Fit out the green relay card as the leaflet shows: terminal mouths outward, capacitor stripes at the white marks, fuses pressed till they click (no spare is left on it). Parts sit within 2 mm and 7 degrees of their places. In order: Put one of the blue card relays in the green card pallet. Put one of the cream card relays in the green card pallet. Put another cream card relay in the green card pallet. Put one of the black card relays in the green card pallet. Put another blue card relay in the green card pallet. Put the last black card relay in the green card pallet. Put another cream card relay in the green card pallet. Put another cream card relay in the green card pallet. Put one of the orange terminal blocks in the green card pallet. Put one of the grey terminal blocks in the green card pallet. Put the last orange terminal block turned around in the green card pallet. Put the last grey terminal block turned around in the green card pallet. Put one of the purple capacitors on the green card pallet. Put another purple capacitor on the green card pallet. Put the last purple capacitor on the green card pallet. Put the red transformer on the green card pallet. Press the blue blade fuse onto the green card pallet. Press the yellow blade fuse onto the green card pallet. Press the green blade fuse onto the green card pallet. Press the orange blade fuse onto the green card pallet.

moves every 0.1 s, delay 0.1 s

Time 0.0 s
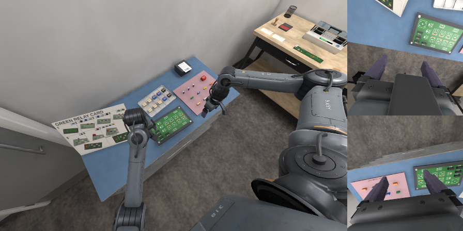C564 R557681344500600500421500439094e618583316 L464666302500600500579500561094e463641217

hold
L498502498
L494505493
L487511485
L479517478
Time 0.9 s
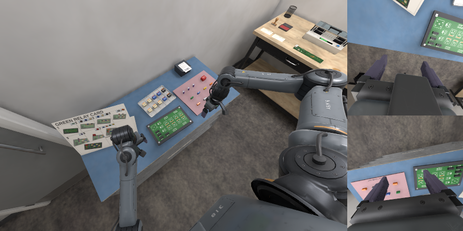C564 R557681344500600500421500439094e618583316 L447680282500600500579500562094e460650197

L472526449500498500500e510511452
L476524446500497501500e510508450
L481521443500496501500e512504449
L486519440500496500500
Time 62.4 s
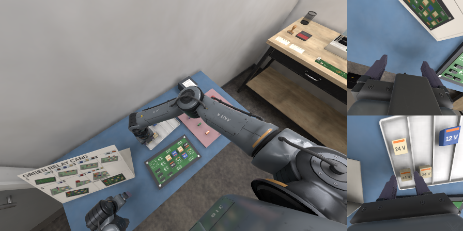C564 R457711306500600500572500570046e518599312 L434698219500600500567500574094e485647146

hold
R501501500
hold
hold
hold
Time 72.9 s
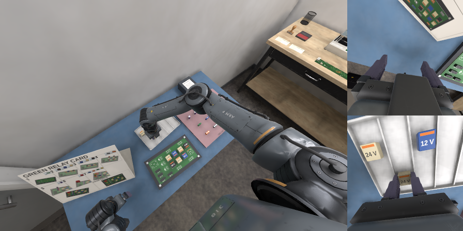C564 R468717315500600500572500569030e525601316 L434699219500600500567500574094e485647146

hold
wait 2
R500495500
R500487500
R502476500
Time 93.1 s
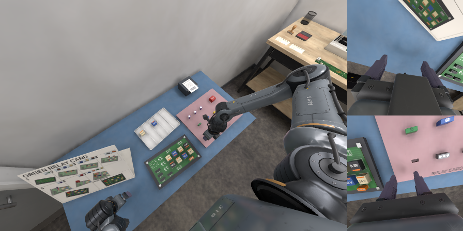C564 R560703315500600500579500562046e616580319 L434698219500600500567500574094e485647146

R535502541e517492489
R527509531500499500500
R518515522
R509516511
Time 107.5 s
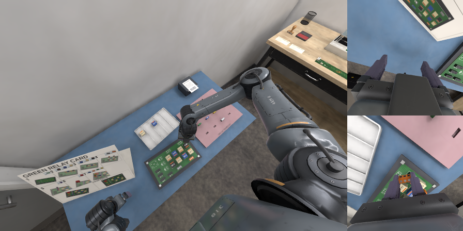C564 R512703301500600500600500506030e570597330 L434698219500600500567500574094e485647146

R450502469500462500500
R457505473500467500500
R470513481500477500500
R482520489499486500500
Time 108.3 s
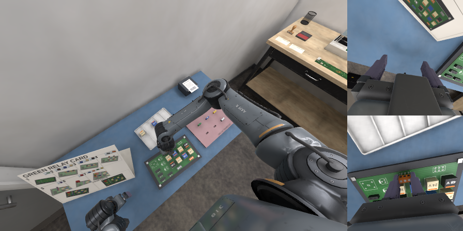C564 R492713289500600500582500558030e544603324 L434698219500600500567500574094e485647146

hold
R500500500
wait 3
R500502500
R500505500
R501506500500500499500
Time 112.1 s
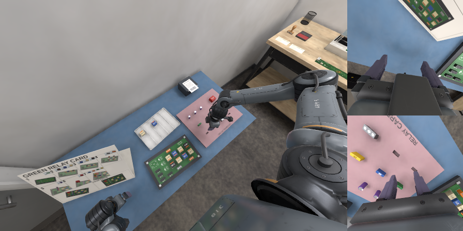C564 R567703332500600500486500401046e619583316 L434698219500600500567500574094e485647146

R550500529500544500500
R547501527500542500500
R538508521500533500500
R526515515501523500500
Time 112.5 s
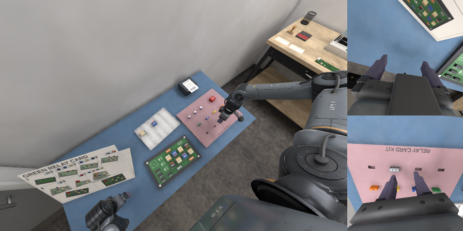C564 R587705344500600500431500427046e625580312 L434698220500600500567500574094e485647146

R513517508501513500500
R504514502e493506505
R501507501500501500500e495502504
hold
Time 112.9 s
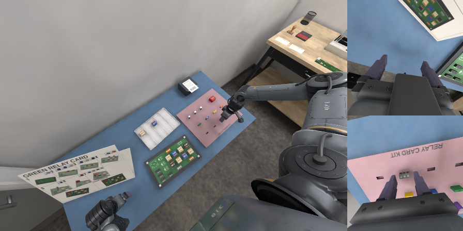C564 R590711346500600500423500437046e623582313 L433699219500600500567500574094e485647146

hold
R500500499
hold
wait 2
R500503500
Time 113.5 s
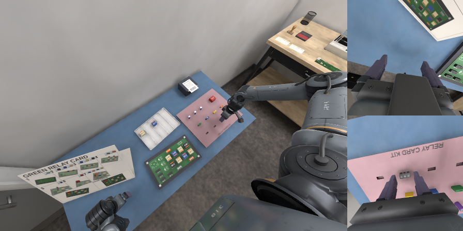C564 R590711346500600500423500436046e623582313 L434699219500600500567500574094e485647146

R499506500
R499509500
R500511501
R500510501
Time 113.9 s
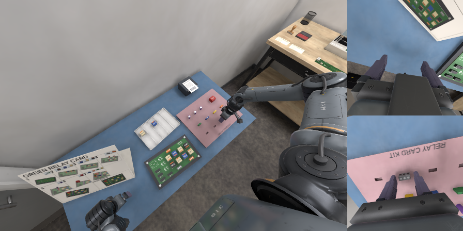C564 R590714346500600500423500436046e621584314 L434699219500600500567500574094e485647146

R500507500
hold
R501501500
R500500501500500500475
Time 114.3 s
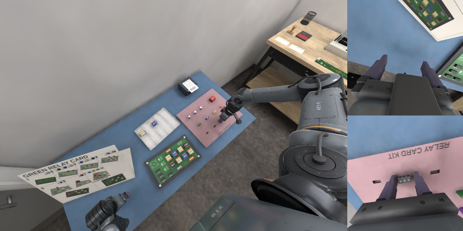C564 R590716346500600500423500436046e620586315 L434699219500600500567500574094e485647146

hold
hold
hold
hold
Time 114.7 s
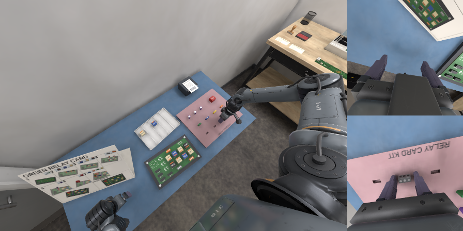C564 R590716347500600500423500436035e620586315 L434699219500600500567500574094e485647146

hold
hold
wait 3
R500494500
R500486499500499500500
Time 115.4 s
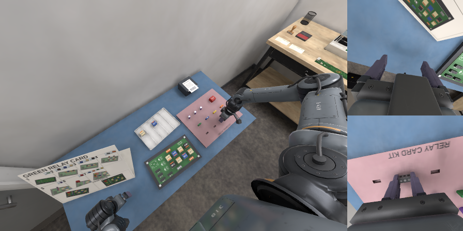C564 R590716347500600500423500436030e620585314 L434699219500600500567500574094e485647146

R496474497500495500500
R489467495500488500500
R476475487500474500500
R463489479499460500500
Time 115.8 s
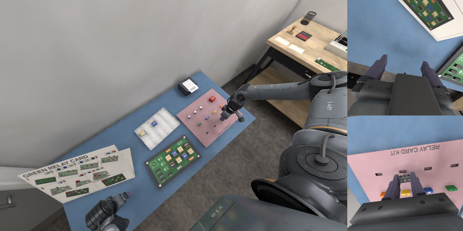C564 R587704345500600501433501426030e625579312 L434699220500600500567500574094e485647146

R457497476499453500500
R456499476500452500500
R457500476500453500500e481509514
R457500476500453500500
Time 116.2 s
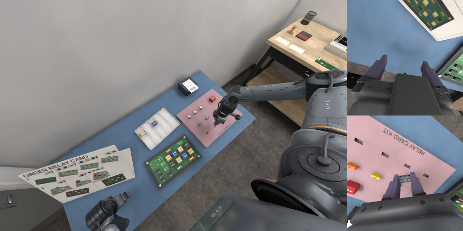C564 R568703334500600500498500400030e618583317 L434699220500600500567500574094e485647146

R457500477500453500500
R458501476500453500500
R457500476500453500500
R457500476500453500500e464511516
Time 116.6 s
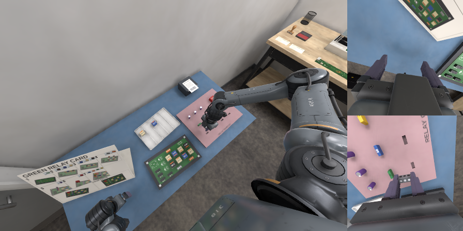C564 R549703323500600500565500424030e607588323 L434698219500600500567500574094e485647146

R457500476500452500500
R457500477500452500500
R457500476500453500500
R458500476500454500500
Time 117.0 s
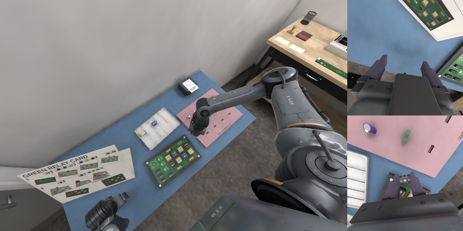C564 R530702313500600500599500489030e588593329 L434698219500600500567500574094e485647146

R461501478500457500500e453505507
R466504481500462500500
R475513487500473500500
R486522492500484500500
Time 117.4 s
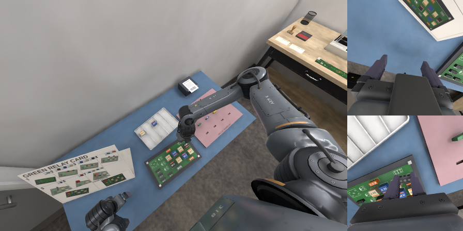C564 R513704303500600500587500549030e570597330 L433698220500600500567500574094e485647146

R494521496500492500500
R499515499
R500508500
hold
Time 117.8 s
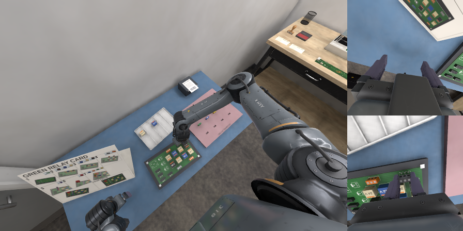C564 R511712302500600500582499558030e566601329 L434698219500600500567500574094e485647146

hold
hold
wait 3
R500502501
R500504501499500500500
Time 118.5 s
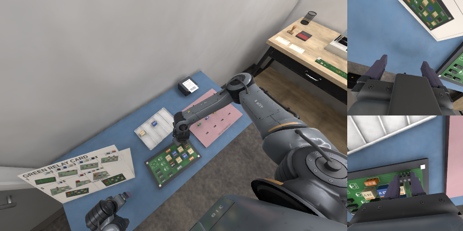C564 R511713302500600500582500557030e566601329 L434698219500600500567500574094e485647146

R500506500
R500505500
R500505500
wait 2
R500503500
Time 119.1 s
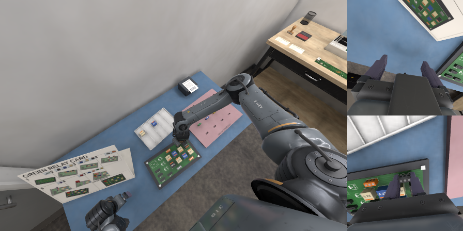C564 R511714302500600500582500558030e566601328 L434699220500600500567500574094e485647146

R499501501
hold
R498501501
R499500500
R499500499
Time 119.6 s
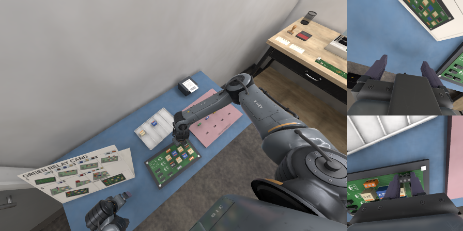C564 R511714302500600499582500557030e566601328 L434698219500600500567500574094e485647146

R500500498
R502500499
R502500500
R501500501
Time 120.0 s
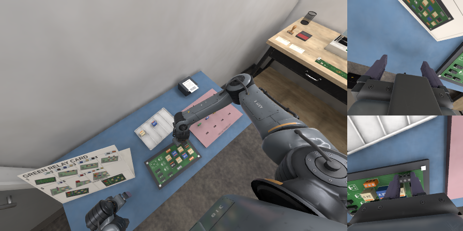C564 R511714302500600500582500557030e567601328 L433698219500600500567500574094e485647146

R500500501
R499500501
R499502500
R500504500
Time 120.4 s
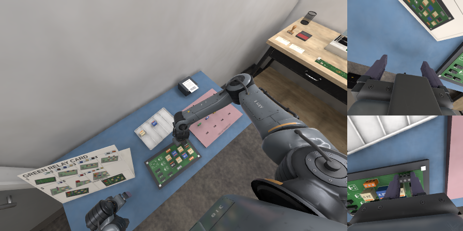C564 R511714302500600499582500558030e566602328 L434698219500600500567500574094e485647146

hold
hold
R500501500500500500510
R500501500500500500508
hold
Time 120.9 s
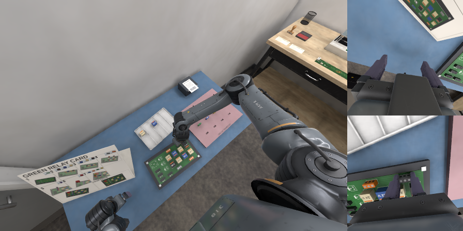C564 R511715302500600500582500558031e566602328 L434698219500600500567500574094e485647146

hold
hold
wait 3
R500494500
R501487501
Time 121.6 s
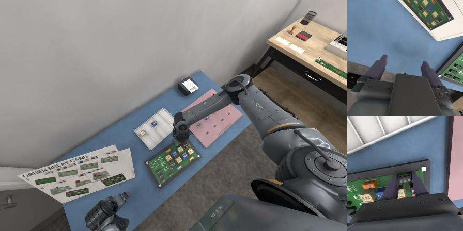C564 R511715302500600500582500558038e566601328 L434698219500600500567500574094e485647146

R503478505
R506473512500499500500
R514479529
R523490545500498500495e528480504
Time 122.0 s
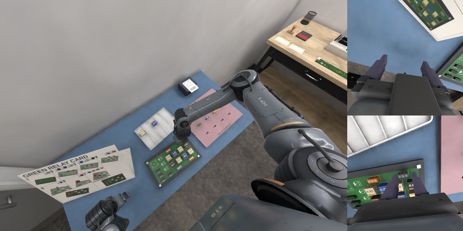C564 R513705306500600500581500558038e573595331 L433698219500600500567500574094e485647146

R527497552500498500500e528482502
R527500554500498500500e525486500
R528501553500498500500
R527500554500498500500
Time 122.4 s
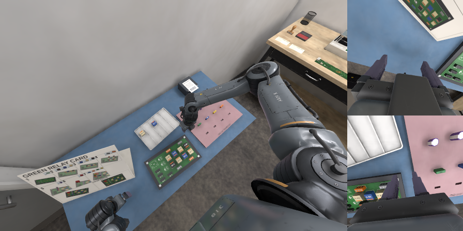C564 R525704330500600500579500561033e584588331 L434698219500600500567500574094e485647146

R527500553500498500500
R525500551500498500500
R522504544501498500500
R517508534
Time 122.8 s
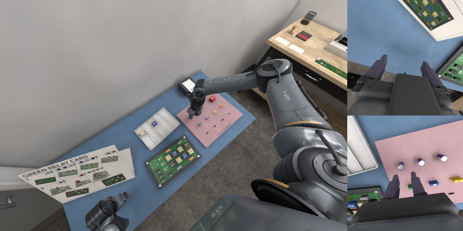C564 R536704353500600499578500563033e588586331 L434698219500600500567500574094e485647146

R510511519500499500500
R503510507
R501507502
hold
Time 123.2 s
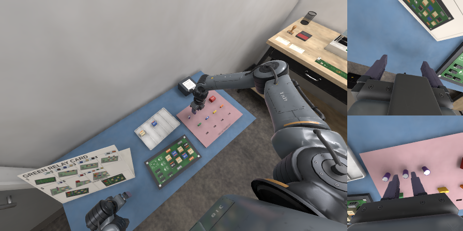C564 R540708360500600499577501564033e586588331 L433698219500600500567500574094e485647146

hold
hold
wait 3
R500503499
R500507499
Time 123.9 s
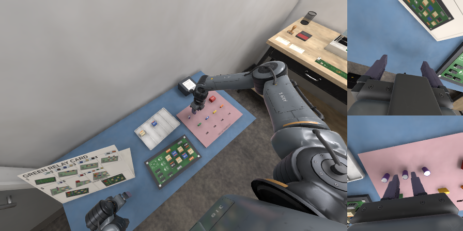C564 R540708360500600500577500564033e586589331 L434698219500600500567500574094e485647146

R500510499
R501512499
R501511499
R501508500501499500500
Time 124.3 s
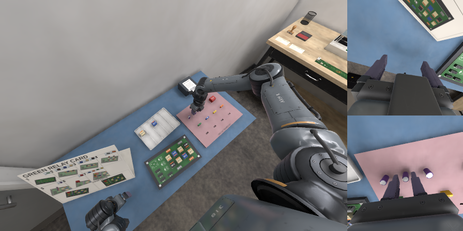C564 R540713360500600499577500564033e584592330 L434698219500600500567500574094e485647146

R500504500
R500501500500500500500
R500500500
R500500500500500500476
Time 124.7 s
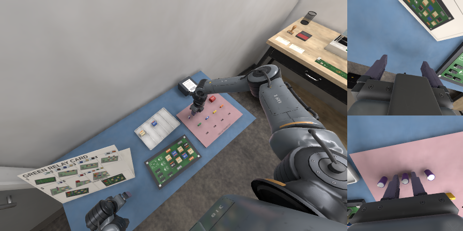C564 R540715360500600500576500565033e584592330 L434698219500600500567500574094e485647146

hold
hold
hold
hold
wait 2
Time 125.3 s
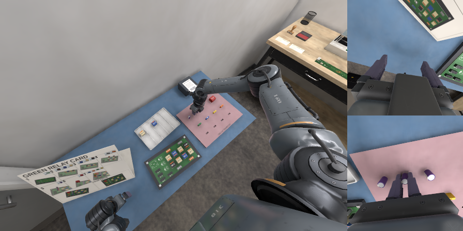C564 R540715360500600500576500565017e584592330 L434698219500600500567500574094e485647146

hold
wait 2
R500494500
R499486499
R496474496e508483503
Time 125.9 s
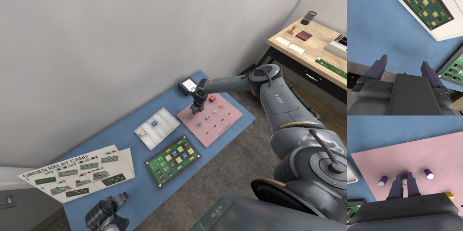C564 R540712360500600500576500565017e585590330 L434698219500600500567500574094e485647146

R492467489
R480475473500501500500
R468488457499502500500
R461497448
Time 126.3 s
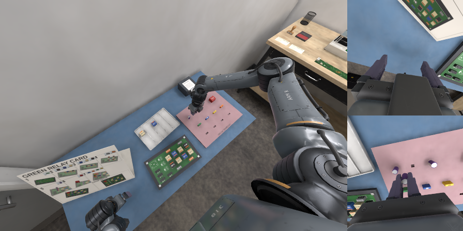C564 R532701348500600500577500563017e587585331 L434698219500600500567500574094e485647146

R461500448500501500500
R462500448500502499500e471509503
R462500448e466510502
R461500449500501500500e462512500
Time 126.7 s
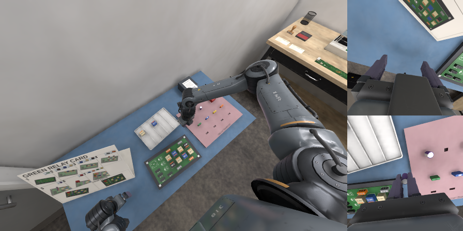C564 R514701325500600500579499562017e575590332 L434698219500600500567500574094e485647146

R462501449499502500500e460513498
R462501448e457514495
R462500448500501500500e454515491
R462500449500502500500e452515487
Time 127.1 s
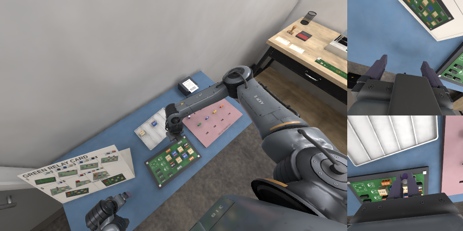C564 R498701302500600500580500560017e556596330 L434698219500600500567500574094e485647146

R462500449
R465501454500501500500
R471505460500501500500
R480514473
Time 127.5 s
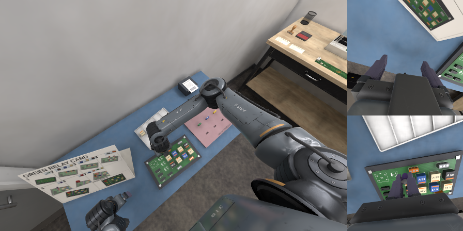C564 R483703281501600500581500558017e536603321 L433699219500600500567500574094e485647146

R488521484500501501500
R495520493
R499515498
R500508501
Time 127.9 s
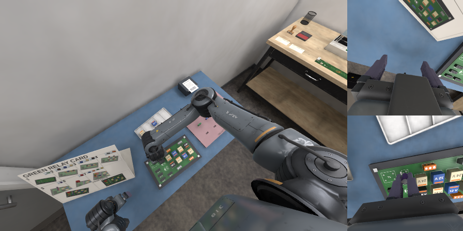C564 R479711277500600500582500558017e532608316 L434699219500600500567500574094e485647146

hold
hold
hold
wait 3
R500502500
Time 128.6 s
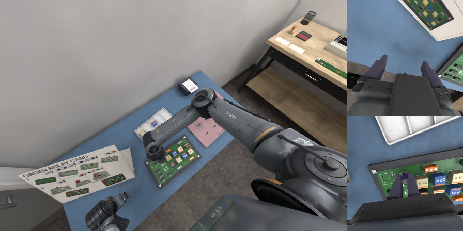C564 R479711277500600500582500558017e532608316 L434699219500600500567500574094e485647146

R500504500501500499500
R500505500
R500505500
R500505500
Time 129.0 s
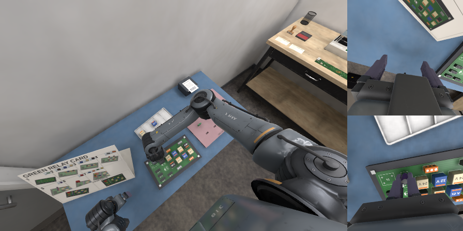C564 R479713277500600500582499558016e531609315 L434699220500600500567500574094e485647146

hold
hold
R500500500500500500510
R500500500500500500508
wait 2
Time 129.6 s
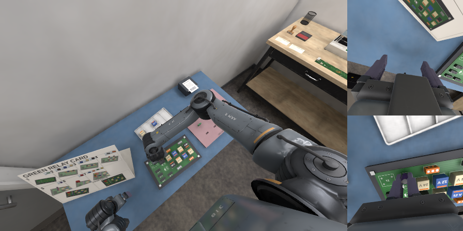C564 R479714277500600501582499558026e531609315 L434699219500600500567500574094e485647146

R500500500
hold
hold
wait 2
R500494500
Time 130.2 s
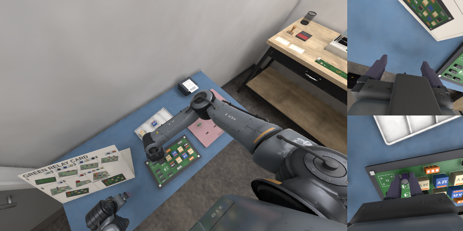C564 R479714277500600501582499558024e531609315 L434699219500600500567500574094e485647146

R501486501
R505476508
R512472518500499500500
R523481534
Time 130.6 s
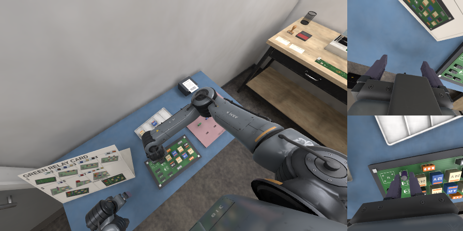C564 R481706279500600501582500558024e535604320 L433699219500600500567500574094e485647146

R533494547499498500508e542481524
R537500553
R536500554500498500500
R536501553
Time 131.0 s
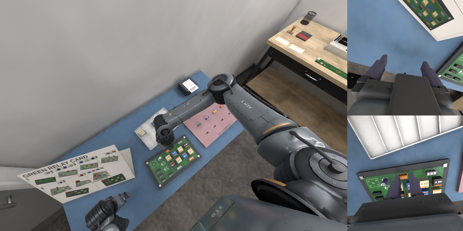C564 R495702300500600500580500560027e555596329 L434698220500600500567500574094e485647146

R536501554500499500500
R537501555500498500500
R537501554500498500500
R537501553500498500500e528485502
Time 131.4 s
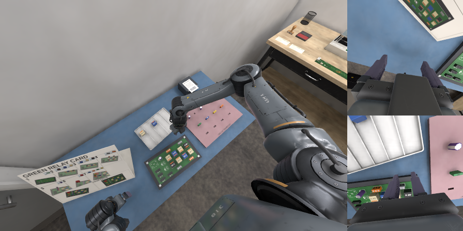C564 R511703325500600500578500562032e573591332 L434698220500600500567500574094e485647146

R536501552e522487501
R530503546500499500500e518494499
R525507536
R515511521501499500500
